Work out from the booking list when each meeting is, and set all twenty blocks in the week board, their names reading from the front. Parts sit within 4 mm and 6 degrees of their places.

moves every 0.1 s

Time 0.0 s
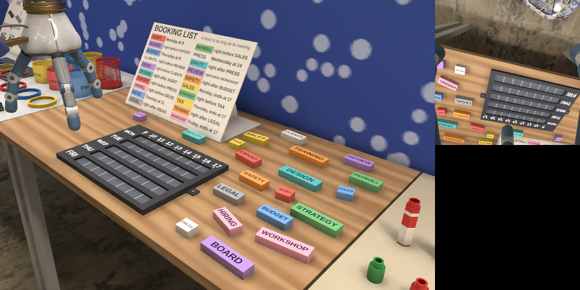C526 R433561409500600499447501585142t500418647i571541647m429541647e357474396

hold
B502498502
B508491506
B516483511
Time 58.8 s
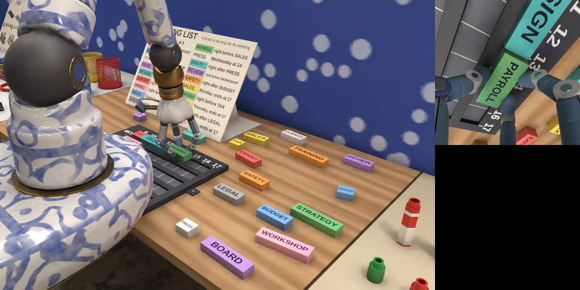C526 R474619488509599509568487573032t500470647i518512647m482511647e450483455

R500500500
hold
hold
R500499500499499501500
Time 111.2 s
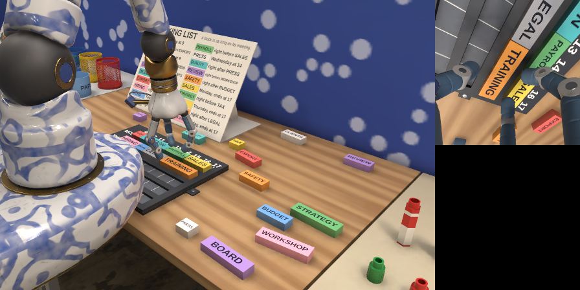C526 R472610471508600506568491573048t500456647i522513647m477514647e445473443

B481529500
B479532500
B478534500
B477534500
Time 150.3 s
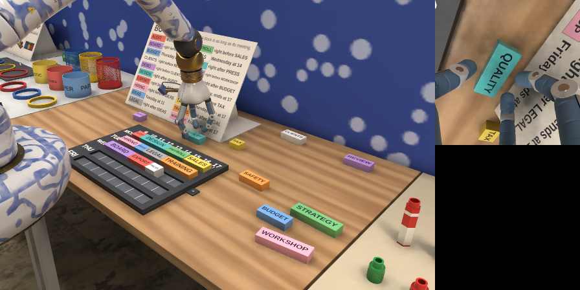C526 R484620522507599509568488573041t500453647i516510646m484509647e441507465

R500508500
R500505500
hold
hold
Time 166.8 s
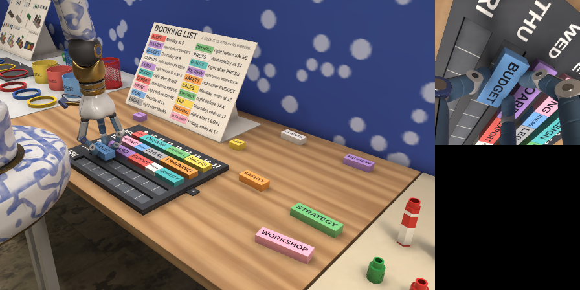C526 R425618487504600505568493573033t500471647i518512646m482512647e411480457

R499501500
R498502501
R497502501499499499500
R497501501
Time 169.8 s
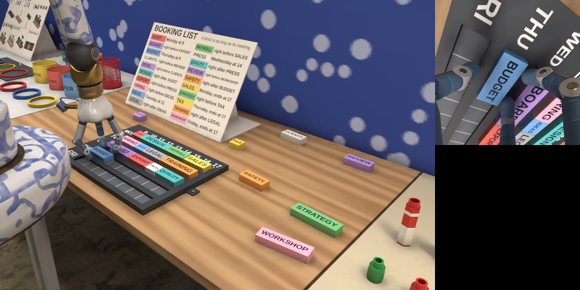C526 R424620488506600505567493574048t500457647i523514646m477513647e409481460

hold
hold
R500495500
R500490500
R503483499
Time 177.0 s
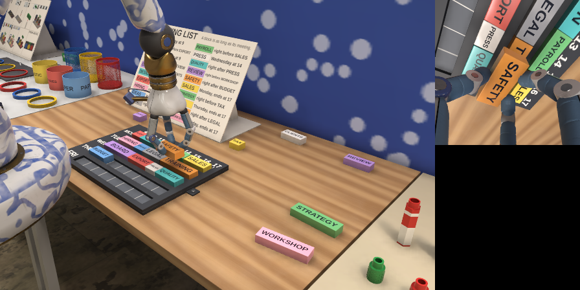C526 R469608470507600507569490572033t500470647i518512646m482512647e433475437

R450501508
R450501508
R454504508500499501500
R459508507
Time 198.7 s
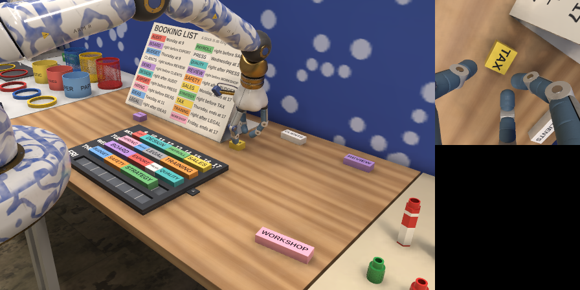C526 R518616507496598519567489573033t500453647i512507647m488507647e464521447

R499503502
R498504502
R497506503500501500500
R497508504
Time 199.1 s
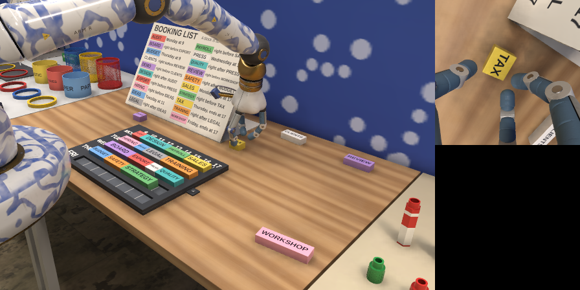C526 R517619508496598519567489573033t500453647i512507647m488507647e464523448

R497508505
R497507504
R497507503
R498505503501501500500
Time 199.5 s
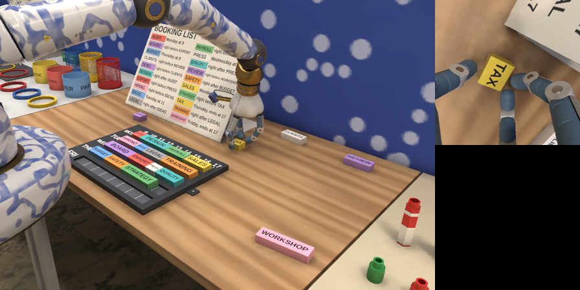C526 R516622509496598519568489573033t500453647i512507647m488507647e463525449

R498503502
R499502501
hold
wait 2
Rt500508500
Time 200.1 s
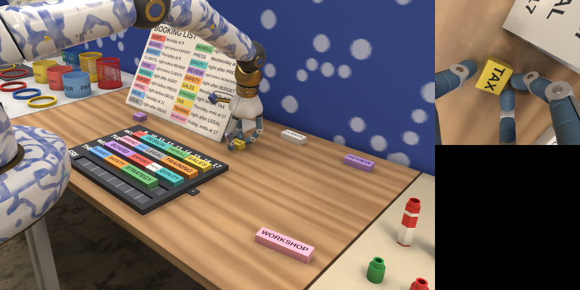C526 R516623510496598520568488572033t500453647i512507647m488507647e463525449

hold
Rt500508500
Rt500507500
Rt500507500
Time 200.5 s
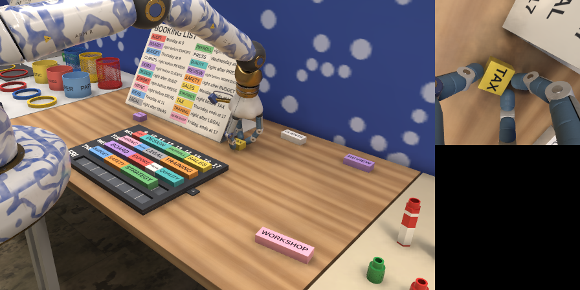C526 R516623510496598520568488572028t500461647i512507647m488507647e463525449

Rt500507500
Rt500508499
Rt500510498i500498500m500497499
Rt500510498i501496500m501496499
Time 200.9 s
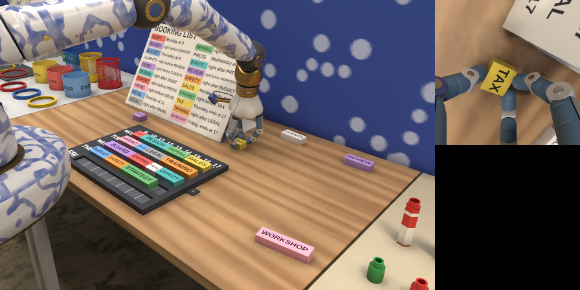C526 R516623510496598520568488572026t500466647i512509647m488509647e463525449

Rt500510497i501494499m501494498
Ri500494499m502493498
Ri499493498m503492497
R500499500
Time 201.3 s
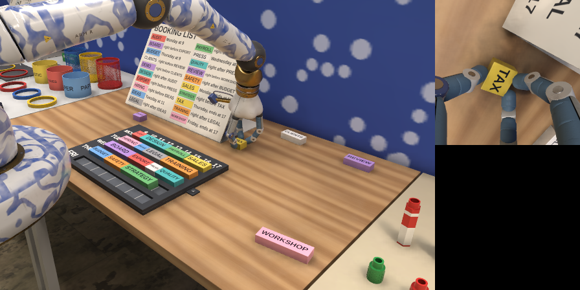C526 R516623510496598520568488572026t500467647i512508647m488509647e463525449

R499496500
R499491500
R500484500
R499478498
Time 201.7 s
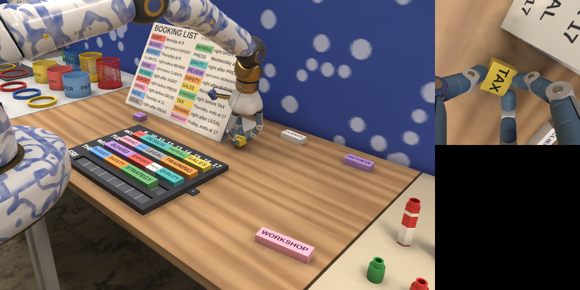C526 R516620510496598520568488572025t500466647i512508647m489508646e463522449

R492473490
R485473481499500501500
R479480471
R474490464
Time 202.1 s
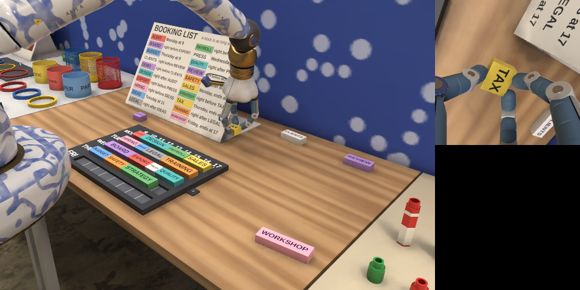C526 R510609503496598519568489572025t500466647i512508647m489508646e460507443

R471496461
R471499461499501501500
R471500461
R472500461499500502500
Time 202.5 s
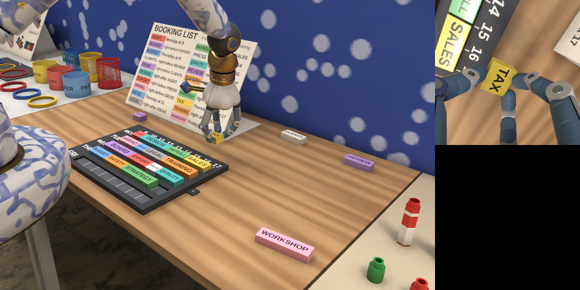C526 R498608486496598519569489571025t500466647i512507647m489508646e455492433

R471499461
R471499462499500502500
R472500462
R472500462
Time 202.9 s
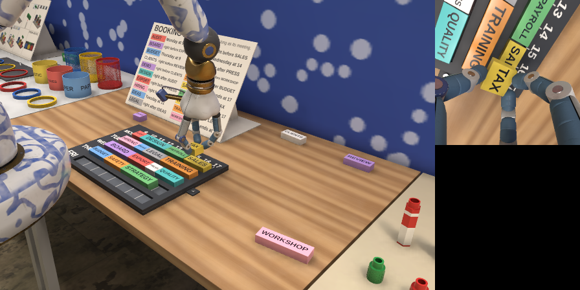C526 R486608469495598519569490572025t500466647i512507647m489508646e451483423

R472500463499500501500
R472501463
R474504466499501502500
R477508470
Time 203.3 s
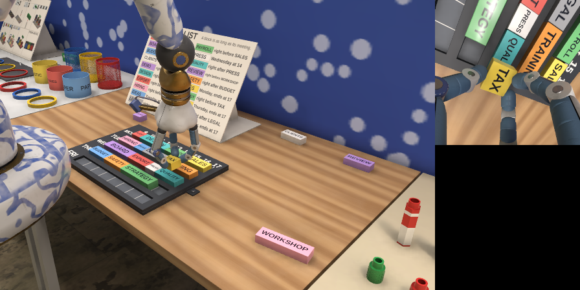C526 R474609453494598518570491571025t500466647i512507647m489508646e446477415

R485515479
R492520489
R497518496
R499511499
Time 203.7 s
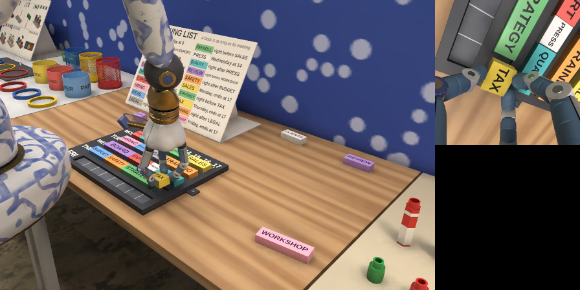C526 R469616447493598518570492571025t500466647i512507647m489508646e450480413

R500505499
hold
hold
hold
R499501501501500500500
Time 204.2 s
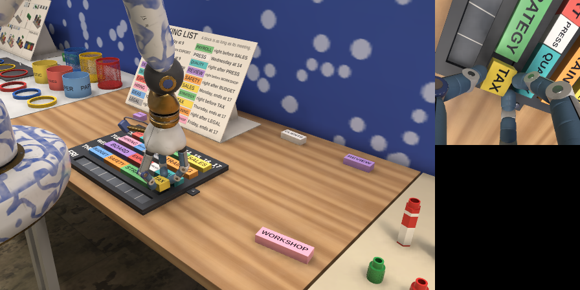C526 R469617447493598518570492571025t500466647i512507647m489508646e451481413

R499502501502499501500
R499502501502499502500
R499502501
R499503501502500501500
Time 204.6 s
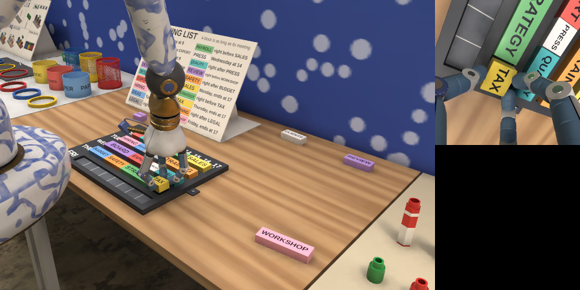C526 R469618448491598520569492571025t500466647i512507647m489508646e453482411

R499503501502500502500
hold
hold
hold
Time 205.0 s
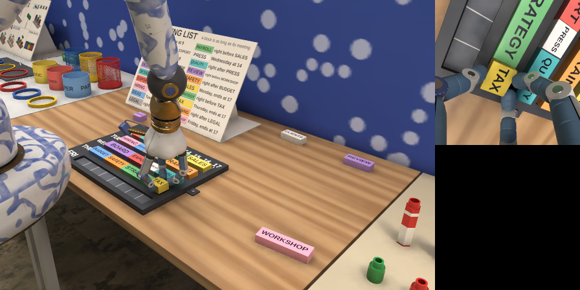C526 R468619448490597521570492571025t500466647i512507647m489508646e455483409

hold
R499500499
hold
R500501500
R500502500
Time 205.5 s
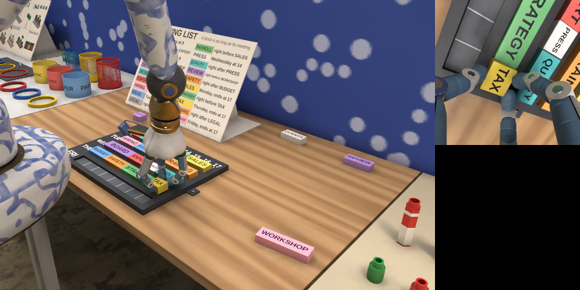C526 R468619448490597521570492571025t500466647i512507647m489508646e455484409

R500502500
hold
R500501500
R500501500
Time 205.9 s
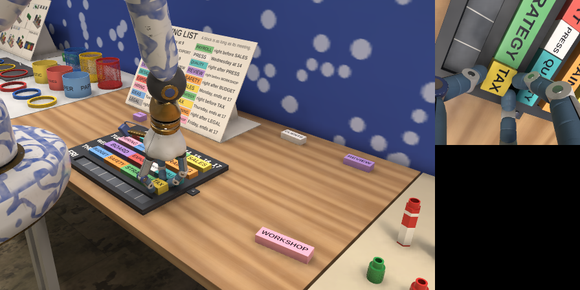C526 R468620448490597521570492571025t500466647i512507647m489508646e455484409

hold
hold
hold
Rt500492501i503502500m497502500
Rt500491501
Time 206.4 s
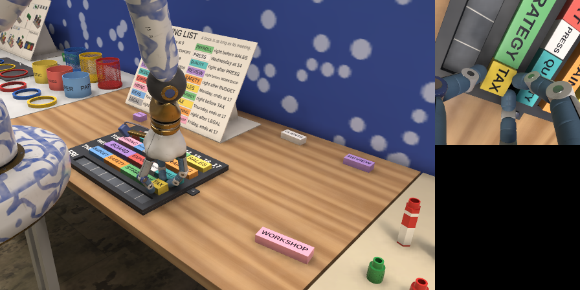C526 R468620448490597521570492571028t500463648i513508647m489508646e455484409

Rt500491501
Rt500493500i503502500m497501500
Rt500494499i501501500m497501500
Rt500495499m498501500
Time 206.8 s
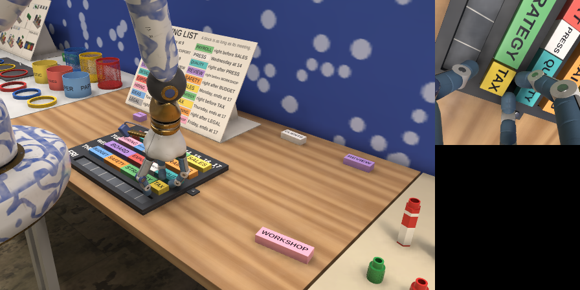C526 R468620448490597521570492571039t500454648i516510647m485510646e455484409

Rt500498499
hold
hold
R500496500
R500491500
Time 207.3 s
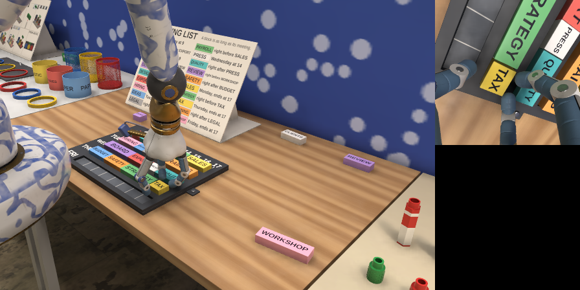C526 R468620448490597521570492571040t500453647i516510647m484510646e455484409

R499484501
R498479505i501500500m499499500
R496480518
R492484532500500499500
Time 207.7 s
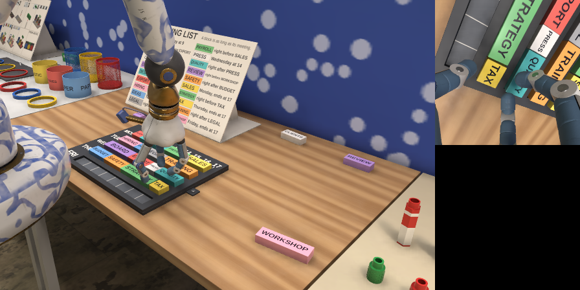C526 R467612451490597521570491571041t500453647i516510647m484510646e449478410

R490491541499499498500
R488495545499499498500
R488498546499500498500
R487499546498500498500
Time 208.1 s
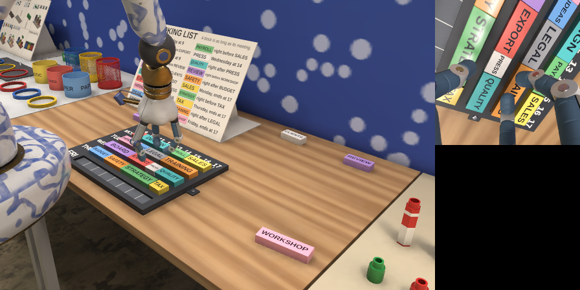C526 R463609470493598520569491572041t500453647i516510647m484509646e443477425

R487500547498500498500
R487500548499500497500
R488500547499500497500
R487500546499499497500
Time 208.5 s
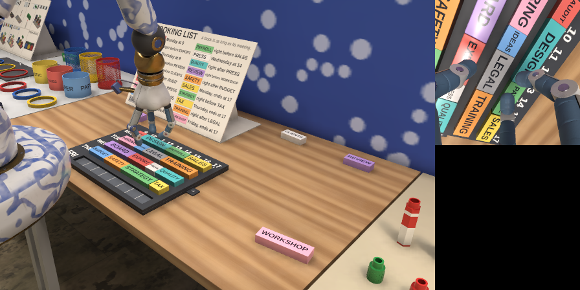C526 R457609490496599517569491572041t500453647i516510647m483509646e436480441

R488500546499499497500
R488499547499500497500
R488499547499500497500
R488499547499500497500
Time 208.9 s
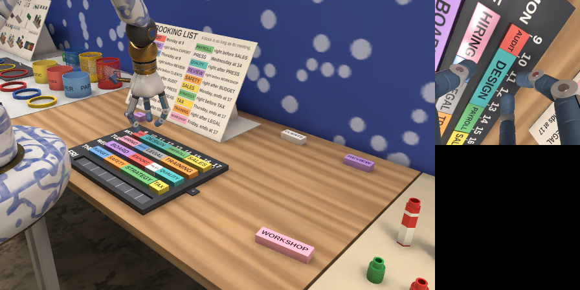C526 R452609510500599514568490573041t500453647i516510647m483509646e428485455

R488499546499500498500
R488499546499499498500
R488499546499499497500
R488499546499500497500
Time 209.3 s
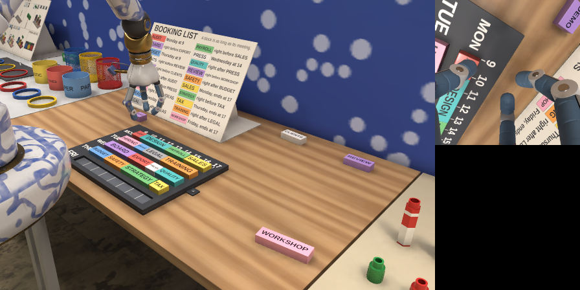C526 R446609530503599511567490574041t500453647i516510647m483509646e421493466

R488499547499500497500
R488500546499500497500
R488503543
R489506539500499498500
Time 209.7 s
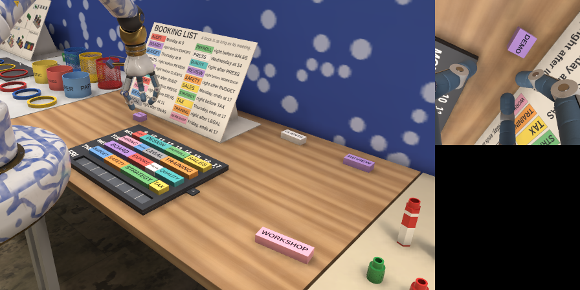C526 R441609550506599509567489574041t500453647i516510647m483509646e415506477

R493511529
R496515518
R498514508
R499511503
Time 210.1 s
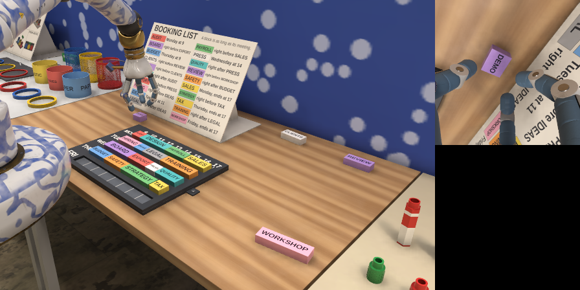C526 R439615559507599508566489574041t500453647i516510647m483509646e414518482

R500506500
hold
hold
hold
